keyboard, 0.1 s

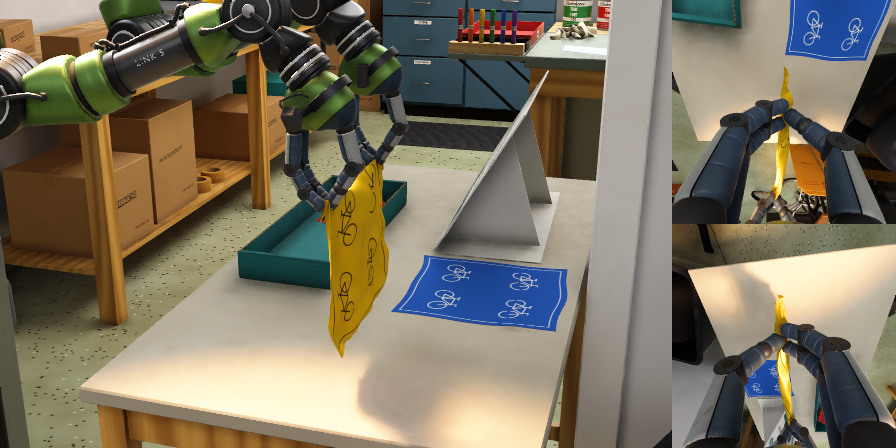R -18 355 1103, 5 100 -2, -94 5 33, 0, tips 0 -8 146, 12 5 146, -12 4 147. L 49 352 1289, 5 100 -2, 94 -5 -33, 0, tips 0 8 145, 12 -3 147, -12 -4 147. Base. Camera 621, 0 34 94, 100 1 0

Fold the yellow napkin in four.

-
